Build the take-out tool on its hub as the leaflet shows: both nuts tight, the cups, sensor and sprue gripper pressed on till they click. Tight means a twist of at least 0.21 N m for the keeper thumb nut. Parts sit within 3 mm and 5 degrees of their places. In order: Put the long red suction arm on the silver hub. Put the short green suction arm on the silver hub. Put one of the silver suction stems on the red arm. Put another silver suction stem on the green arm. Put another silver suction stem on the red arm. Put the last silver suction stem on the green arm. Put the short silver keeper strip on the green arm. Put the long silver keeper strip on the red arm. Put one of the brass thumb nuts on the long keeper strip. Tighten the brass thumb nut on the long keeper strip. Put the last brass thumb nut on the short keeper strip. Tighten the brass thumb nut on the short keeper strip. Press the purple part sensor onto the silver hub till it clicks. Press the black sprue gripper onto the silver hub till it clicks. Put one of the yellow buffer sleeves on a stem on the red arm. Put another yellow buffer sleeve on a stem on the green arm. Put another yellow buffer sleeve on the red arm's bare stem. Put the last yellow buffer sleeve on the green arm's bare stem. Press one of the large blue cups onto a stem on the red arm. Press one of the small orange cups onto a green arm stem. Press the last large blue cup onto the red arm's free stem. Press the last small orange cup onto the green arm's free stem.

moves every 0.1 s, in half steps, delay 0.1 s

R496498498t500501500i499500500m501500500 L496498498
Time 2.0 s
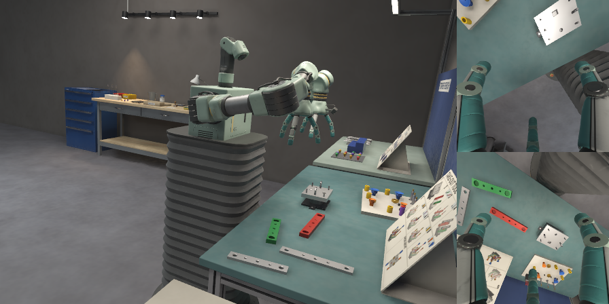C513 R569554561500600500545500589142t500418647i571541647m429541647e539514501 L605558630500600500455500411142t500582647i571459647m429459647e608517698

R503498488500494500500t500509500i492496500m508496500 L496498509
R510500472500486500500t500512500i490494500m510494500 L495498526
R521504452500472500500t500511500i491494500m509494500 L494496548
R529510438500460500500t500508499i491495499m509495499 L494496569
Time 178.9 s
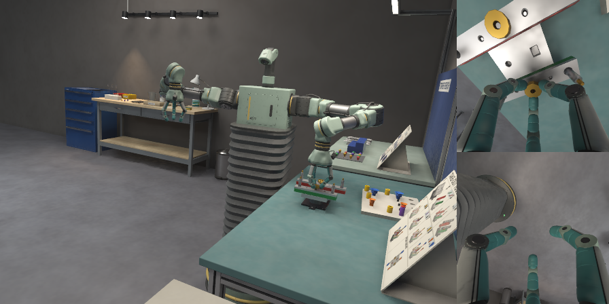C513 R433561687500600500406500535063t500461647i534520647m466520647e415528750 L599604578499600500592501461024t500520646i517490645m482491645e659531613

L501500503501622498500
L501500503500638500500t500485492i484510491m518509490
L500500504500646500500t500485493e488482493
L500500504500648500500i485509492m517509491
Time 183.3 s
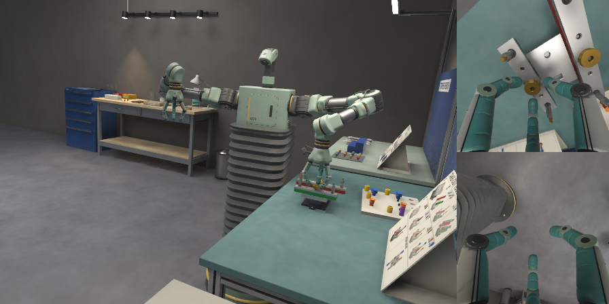C513 R433561687500600500406500535063t500461647i534520647m466520647e415528750 L599602578499600500546500589042t500529647i525485647m475486646e655517612

L502510501500462500500
L502504501500426500500
L502500501500392500500
L501498503500368500500
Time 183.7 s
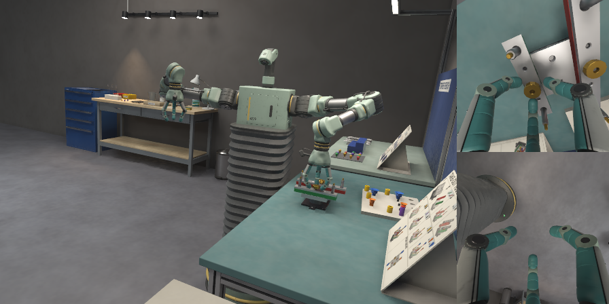C513 R433561687500600500406500535063t500461647i534520647m466520647e415528750 L599604578500600500525500597042t500529647i525485647m475486646e655519612

L501498503500356500500e501508498
L503498503500352500500
L501498503498350499500
L501498503500348500500
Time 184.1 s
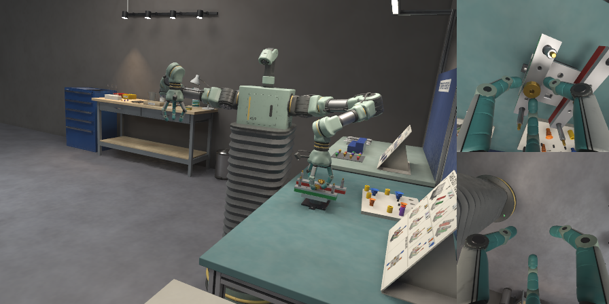C513 R433561687500600500406500535063t500461647i534520647m466520647e415528750 L599604578500600500452500588042t500529647i525485647m475486646e655521612

L502498501500348500500
L502496501500348500500
L502498501500348500500
L501498503498348499500
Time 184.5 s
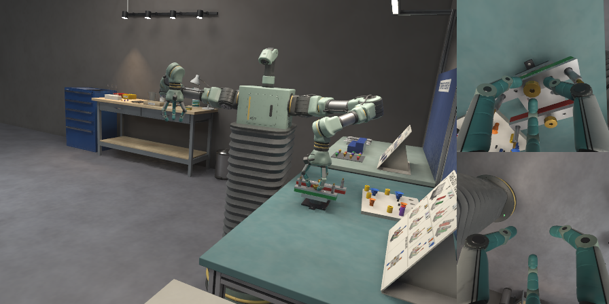C513 R433561687500600500406500535063t500461647i534520647m466520647e415528750 L599604578500600500407500536042t500529647i525485647m475486646e656523612

L501498503498348499500
L501498503498348499500e499516497
L501498503500348500500
L502498501499348502500
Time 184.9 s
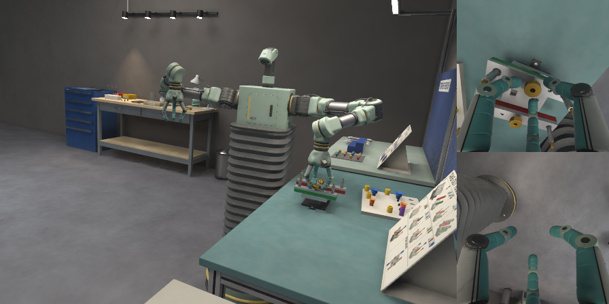C513 R433561687500600500406500535063t500461647i534520647m466520647e415528750 L599604578501600500414501448042t500529647i525485647m475486646e657526612

L502498501500348500500
L502498501500348500500
L501498503500350500500e500512500
L501498503498350499500
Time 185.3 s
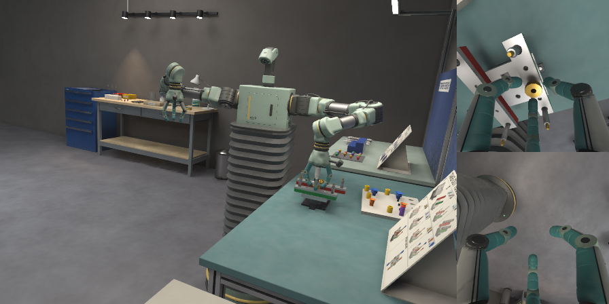C513 R433561687500600500406500535063t500461647i534520647m466520647e415528750 L599604578500600501478501402042t500529647i525485647m475486646e658529613

L501498503500350500500
L501496503500348500500
L502498501500348500500
L502498501498348499500
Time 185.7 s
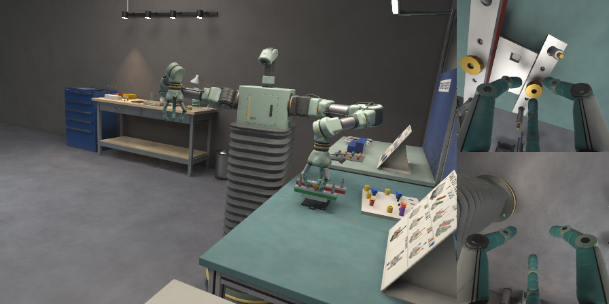C513 R433561687500600500406500535063t500461647i534520647m466520647e415528750 L599604578500600501554501416042t500529647i525485647m475486646e658531613

L502498501500356500500
L501498503500392500500
hold
L501498503500472500500
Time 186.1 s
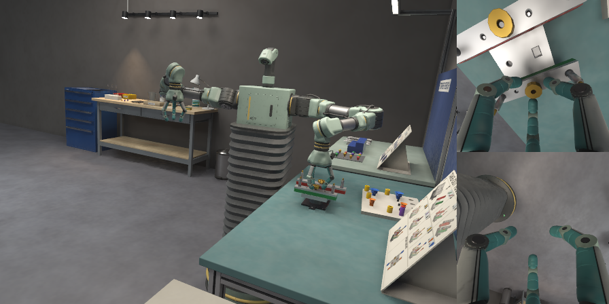C513 R433561687500600500406500535063t500461647i534520647m466520647e415528750 L599604578500600501594500467042t500529647i525485647m475486646e659534613

hold
hold
hold
L502498501500502500500t500495500i496502500m503501501
L502498501500506500500i491505500m509505501
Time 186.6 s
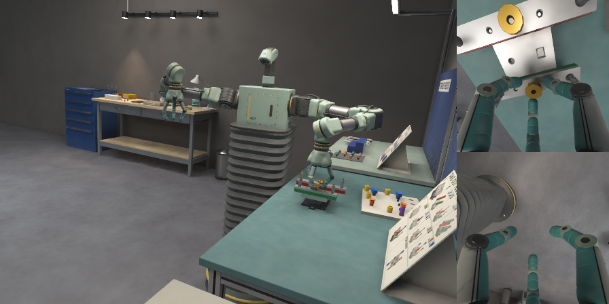C513 R433561687500600500406500535063t500461647i534520647m466520647e415528750 L599604578500600501598500478042t500529647i525485647m475486646e659535613

L502498501500520500500t500494500i495503500
L501498503500538500500t500494500i495503500m505503500e497490497
L501498503500572500500t500499500i499501500m502501499
L501498503500604500500t500497498i494504497m507504496
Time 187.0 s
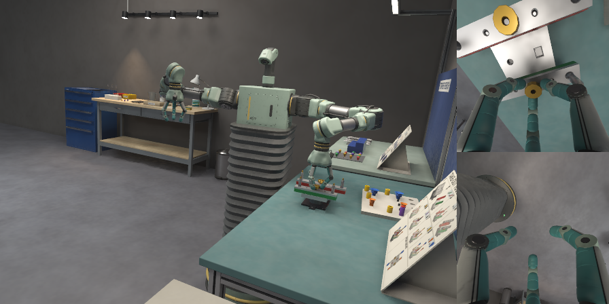C513 R433561687500600500406500535063t500461647i534520647m466520647e415528750 L599604578500600501596500473029t500523647i519489647m481489648e659534613

L501498503500630500500t500495497i492505496m511505495
L501498503500642500500t500495498i494504497m510503496
L501496503499646502500t500493497i492505496m512504495
L501496503500648500500t500490496i488507494m515506493e495478498
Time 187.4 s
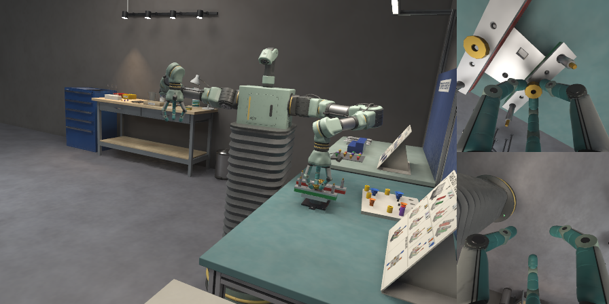C513 R433561687500600500406500535063t500461647i534520647m466520647e415528750 L599604578500600501563500422025t500521646i517490646m481491647e658532613

L501496503500648500500t500489495i486508493m517508492
L501496503500648500500t500487494i484508491m518508490
L501496503500648500500t500486493i482509490m520509489
L501496503500648500500t500486494m519509490
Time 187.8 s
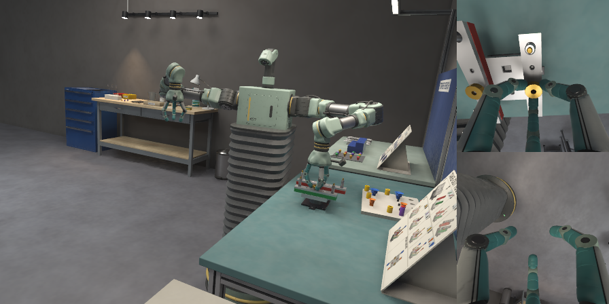C513 R433561687500600500406500535063t500461647i534520647m466520647e415529750 L599604578500600500489500401024t500521646i517491646m483491646e658529613

L501494503500648500500
L500494504500648500500t500486494i482510490e490480493
L500494504500648500500
L500494504500650500500
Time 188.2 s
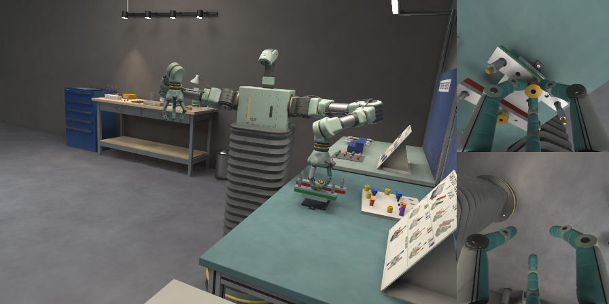C513 R433561687500600500406500535063t500461647i534520647m466520647e415529750 L599604578500600500422500437024t500521646i517491646m483491646e657527612

L500496504500650500500
L500496504500648500500
L500494504500648500500t500487494i482508490m517510490
L500494504500648500500
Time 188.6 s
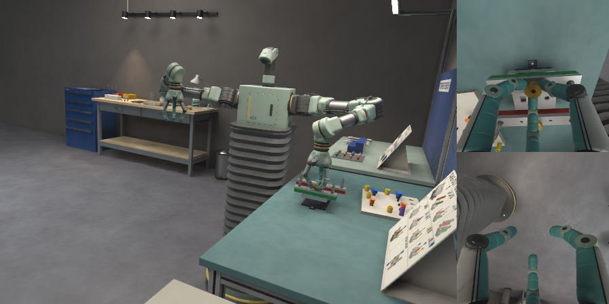C513 R434561687500600500406500535063t500461647i534520647m466520647e415528750 L599604578500600500400500501024t500520646i517491646m483490646e657524612

L500494504500648500500e487482494
L500494504501648498500
L500494504501648498500
L500494504501648498500
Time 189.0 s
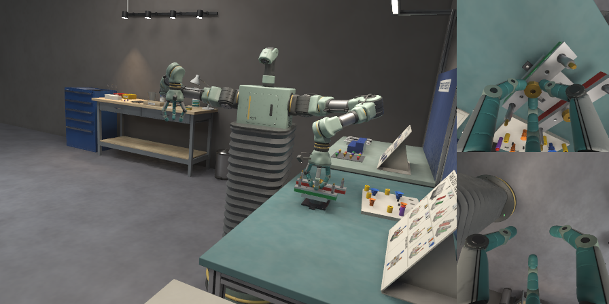C513 R434561687500600500406500535063t500461647i534520647m466520647e415528750 L599605578500600499437501578024t500520646i517490646m483490646e656522612

L500494504502648501500
L502494505502642501500
L502494505502606501500
hold
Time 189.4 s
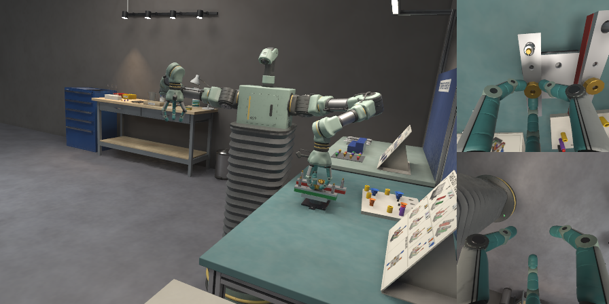C513 R433561687500600500406500535063t500461647i534520647m466520647e415528750 L599605578500600500510500599024t500520645i516489646m482490646e655520612

Lt500489495i483511490m518509490
hold
hold
hold
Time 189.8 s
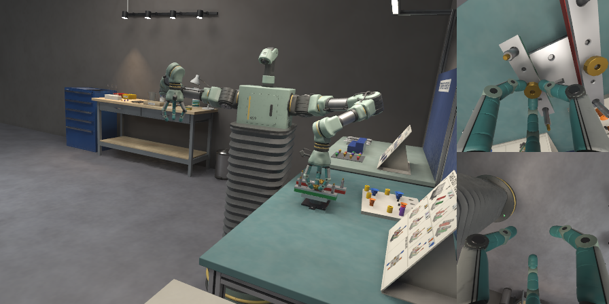C513 R433561687500600500406500535063t500461647i534520647m466520647e415528750 L599605578500600500537500593024t500519645i516489646m482490646e655519612

L501492503t500492496i487509493m515508493
L501488503t500497499i496503498m505503498
L501486503t500501500i501500500m499500500
L501484503t500502500i502499500m498499500
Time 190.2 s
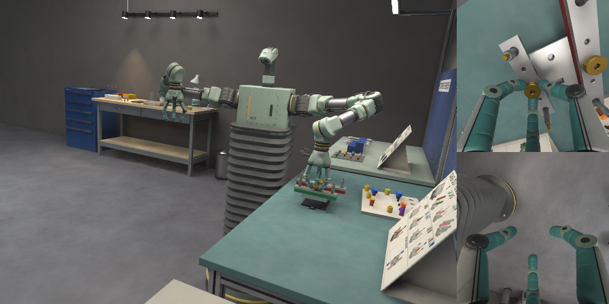C513 R433561687500600500406500535063t500461647i534520647m466520647e415528750 L599604578500600500537500593025t500520646i517489646m482489647e655519612

L501484503t500503500i502499500m498499500
L501488503t500504500i503498500m497498500
Lt500506500i505497500m495497499
Li505498500
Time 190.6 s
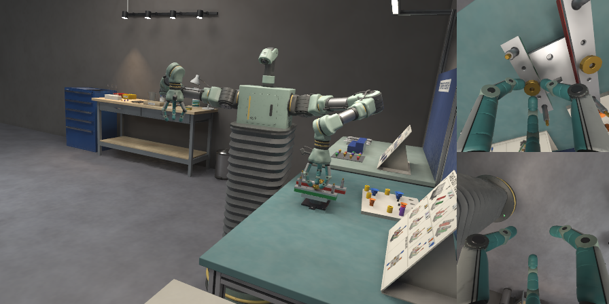C513 R433561687500600500406500535063t500461647i534520647m466520647e415528750 L599602578500600500537500593033t500524646i520487646m478488647e655518612

L502496501t500504501
Lm499499500
Li501500500
Li501500500
L501500503
L502508501
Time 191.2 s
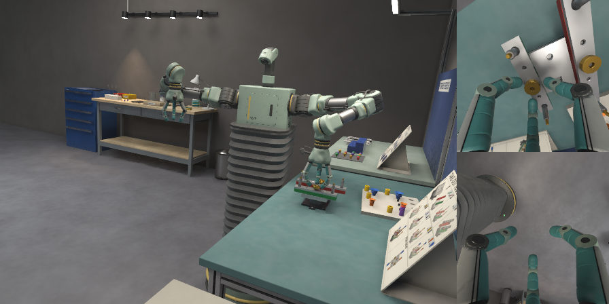C513 R433561687500600500406500535063t500461647i534520647m466520647e415528750 L599602578500600500536500593042t500529647i524485647m475485646e655518612

L502514501500494500500
L502514501498482499500
L501508503498462499500
L501502503498428499500e498502499
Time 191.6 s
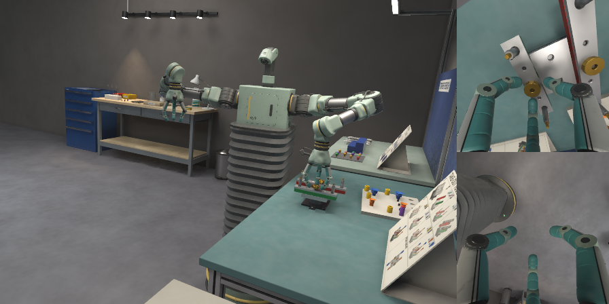C513 R433561687500600500406500535063t500461647i534520647m466520647e415528750 L599604578500600500534500594042t500529647i525485647m475485646e655519612

L501498503500394500500
L501498503499370502500
L501498503499360502500
L502498501500354500500
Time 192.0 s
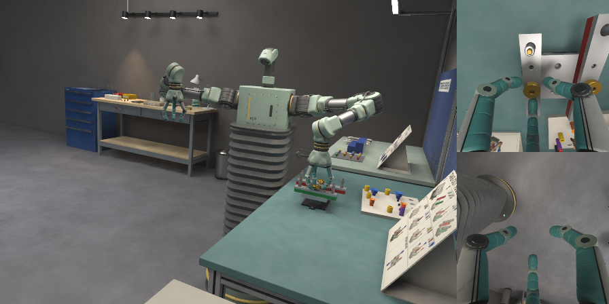C513 R433561687500600500406500535063t500461647i534520647m466520647e415528750 L599604578500600500488500599042t500529647i525485647m475485646e655520612

L502498501500352500500
L502498501500352500500
L501498503500352500500
L501498503500352500500e499512497
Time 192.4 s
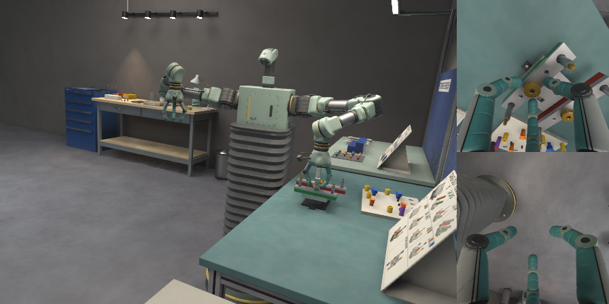C513 R433561687500600500406500535063t500461647i534520647m466520647e415528750 L599604578500600500422500563042t500529647i525485647m475485646e656523612

L501498503498352499500
L501498503498352499500
L501498503498352499500
L502498501499352502500
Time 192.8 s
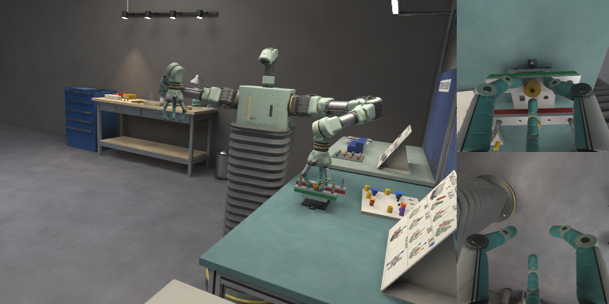C513 R433561687500600500406500535063t500461647i534520647m466520647e415528750 L599604578501600500401501490042t500529647i525485647m475485646e656525612

L502498501499352502500
L504498502500352500500
L502498501500352500500e500510500
L501498503500352500500
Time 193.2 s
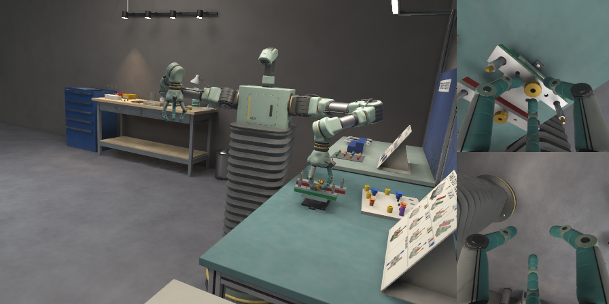C513 R433561687500600500406500535063t500461647i534520647m466520647e415528750 L599604578500600500437500422042t500529647i525485647m475485646e657528612

L499496502500352500500
L501496503500352500500
L501496503500352500500
L502498501500352500500
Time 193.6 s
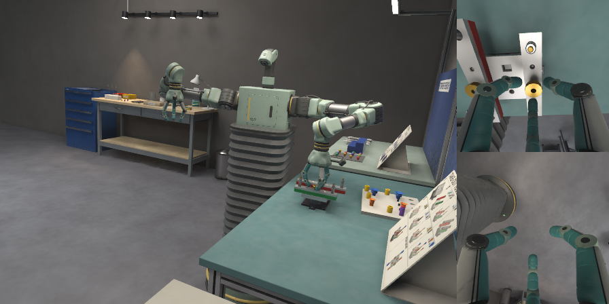C513 R433561687500600500406500535063t500461647i534520647m466520647e415529750 L599604578500600501510501401042t500529647i525485647m475485646e658530613

L501498503500352500500
L502498501500352500500
L502498501500360500500
L501498503500396500500
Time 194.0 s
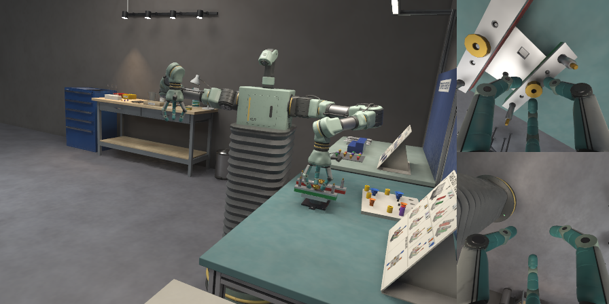C513 R433561687500600500406500535063t500461647i534520647m466520647e415529750 L599604578500600501571501430042t500529647i525485647m475485646e658533613

L501498503500438500500
hold
hold
hold
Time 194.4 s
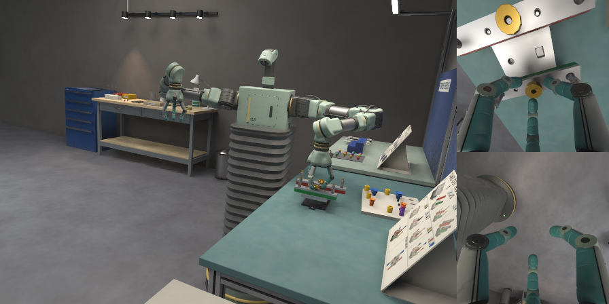C513 R433561687500600500406500535063t500461647i534520647m466520647e415529750 L599604578500600500597500477042t500529647i525485647m475485646e659535613

hold
L502498501500502500500t500495500i497502500m503502500
L502498501500506500500i491505500m509505500
L502498501500520500500t500495500
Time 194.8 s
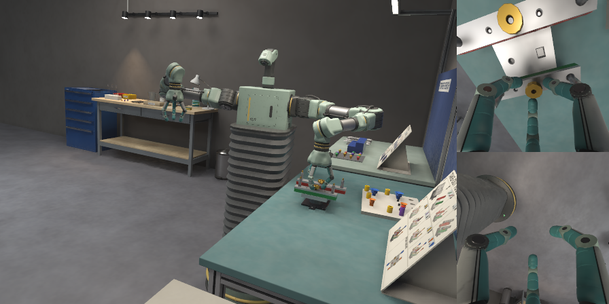C513 R433561687500600500406500535063t500461647i534520647m466520647e415529750 L599604578500600500597500478038t500526647i524486647m476486646e659535613

L501498503500538500500t500495500i496503500m504503500
L501498503500572500500t500495500i497502500m500501500
L501498503500604500500t500496498i495503497m506503497
L501498503500630500500t500493496i489506494m513506494
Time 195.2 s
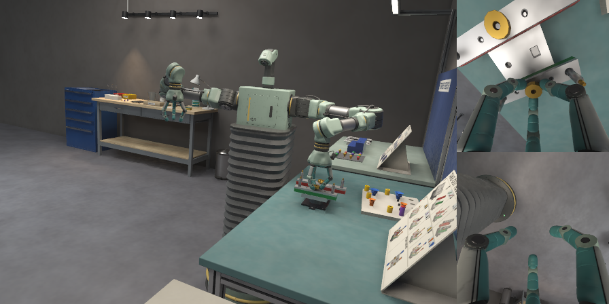C513 R433561687500600500406500535063t500461647i534520647m466520647e415529750 L599604578500600501593500462027t500522647i518490647m480490647e659534613

L501498503500642500500t500492496i488507494m515506494
L501498503500646500500i489506495m514506494
L501496503500648500500t500489495i486508493m517508492e495478498
L501496503500648500500t500487494i483509491m519509490
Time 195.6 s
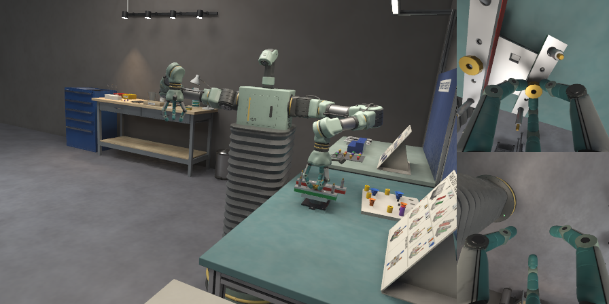C513 R433561687500600500406500535063t500461647i534520647m466520647e415529750 L599605578500600501537501407024t500521646i516491646m482491646e658533613

L501496503500648500500t500485493i481510489m520510489
L499496502500648500500
L499496502500648500500i482509490
L498496504500650500500t500486494m519509490
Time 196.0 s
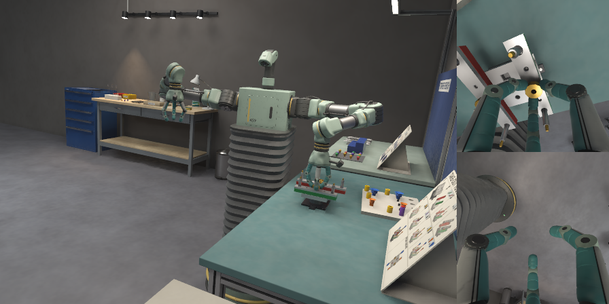C513 R433561687500600500406500535063t500461647i534520647m466520647e415530749 L599605578501600500461501408024t500521646i516491646m483491646e658530613

L498496504500650500500
L498496504500650500500e495476498
L500496504500648500500
L500496504500648500500
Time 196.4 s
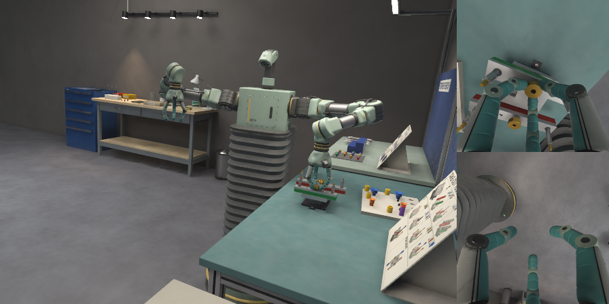C513 R434561687500600500406500535063t500461647i534520647m466520647e415530749 L599605578501600500407500463024t500521646i517491646m483490646e657527612

L500496504502648501500t500487494i481508490m517510490
L500496504502648501500
L500496504502648501500
L500496504500648500500
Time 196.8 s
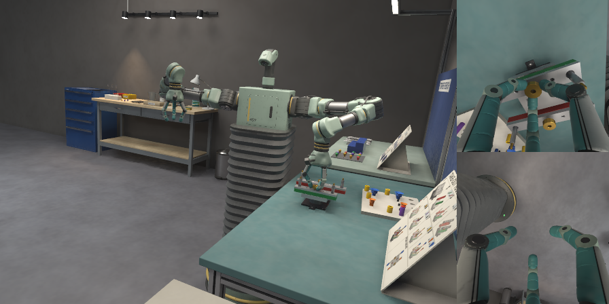C513 R433561687500600500406500535063t500461647i534520647m466520647e415529750 L599605577500600500408500540024t500520646i517490646m483490646e656524612

L499496506500648500500
L501496507500648500500
L502496505500648500500e489480495
L502496505500648500500
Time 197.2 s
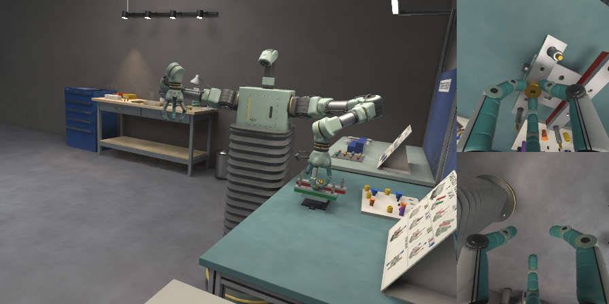C513 R433561687500600500406500535063t500461647i534520647m466520647e415529750 L599605577500600499463500593024t500520646i516490646m483490646e656522612

L502496505501642498500t500489495i482510490
L502496505501604498500
L502496505501562498500
hold
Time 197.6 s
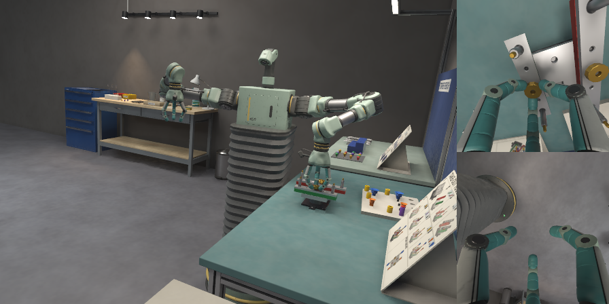C513 R433561687500600500406500535063t500461647i534520647m466520647e415529750 L598605578500600499530501595024t500520646i516490646m482490646e655520612

hold
hold
hold
L501498503500500500500
hold
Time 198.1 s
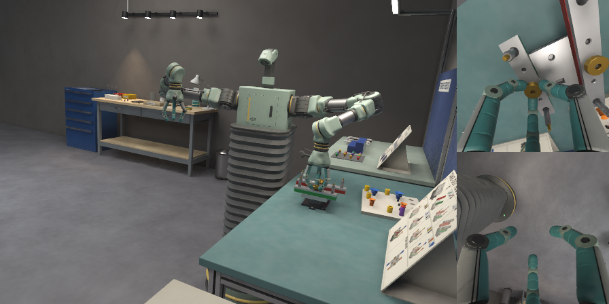C513 R433561687500600500406500535063t500461647i534520647m466520647e415529750 L598605578500600500538500593024t500520646i516490646m482490646e655519612

hold
hold
L501498503500500500500
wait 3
Lt500490495i484510491m518509490
L503496503500496500500t500495498i492505496m509504496
L503496503500492500500t500501500i500499500m500500501
L503496503500480500500t500501500i501499500m499499500
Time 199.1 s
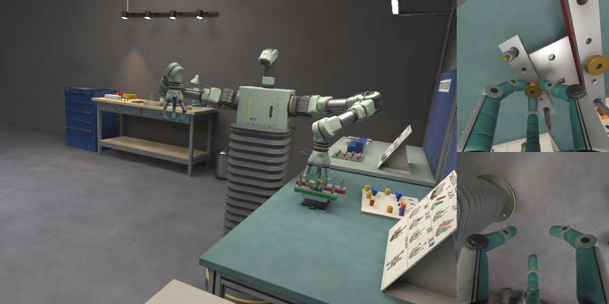C513 R433561687500600500406500535063t500461647i534520647m466520647e415529750 L598605578500600499537501593025t500520646i516490646m482489646e655519612

L503496503500462500500t500503500i502499500m498499500
L503498503500428500500t500504500i503498500m497499499
L503498503500394500500t500506500i506496499m494498499
L502498501499370502500i506497500m495498500
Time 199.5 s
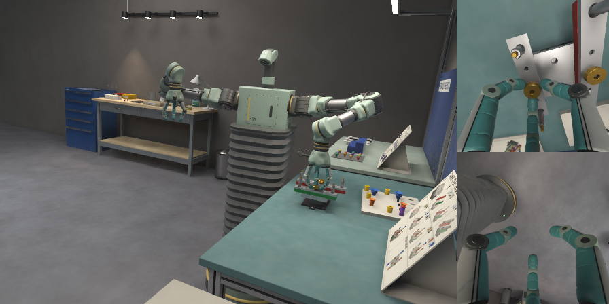C513 R433561687500600500406500535063t500461647i534520647m466520647e415529750 L599605578500600500515500599032t500524646i520488646m479488646e655520612

L502498501499358502500t500504500
L502498501499354502500t500502501
L501498503500354500500e499512497
L501496503500354500500
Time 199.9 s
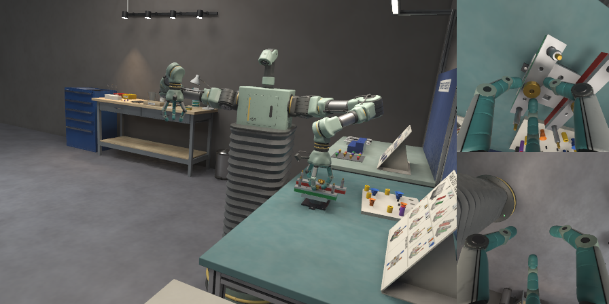C513 R433561687500600500406500535063t500461647i534520647m466520647e415529750 L599605578500600500453500588041t500528646i524485646m475486647e656523612

L501496503500352500500
L502498501500352500500
L502498501498352499500
L502498501500352500500
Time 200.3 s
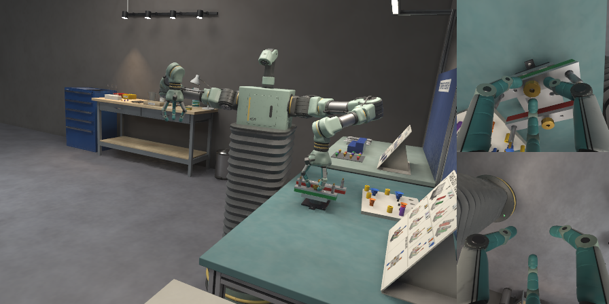C513 R433561687500600500406500535063t500461647i534520647m466520647e415529750 L599604578500600500402500520042t500529647i525485646m475486647e656525612

L502498501498352499500
L501498503500352500500e499514497
L501498503500352500500
L501498503500352500500
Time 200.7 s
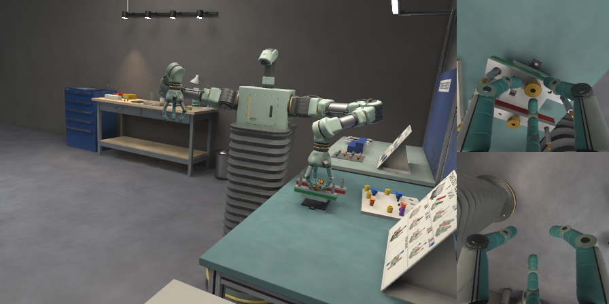C513 R433561687500600500406500535063t500461647i534520647m466520647e415529750 L599605578501600501417501445042t500529647i525485646m475486647e657527612

L502498501498352499500
L501498503498354499500
L501498503498354499500
Re500500496 L501498503499354502500e500514500
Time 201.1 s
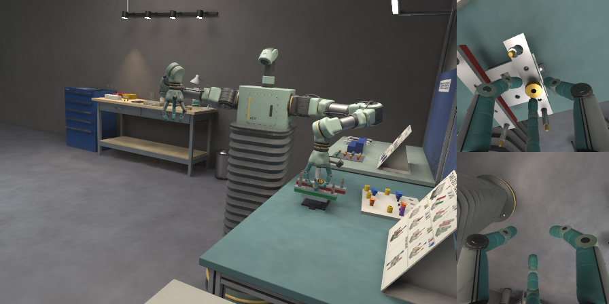C513 R433561687500600500406500535063t500461647i534520647m466520647e415528750 L599604578501600500480501402042t500529647i525485646m475486647e658530613

L501498503499352502500
L502498501499352502500
L502498501500352500500
L502498501500352500500
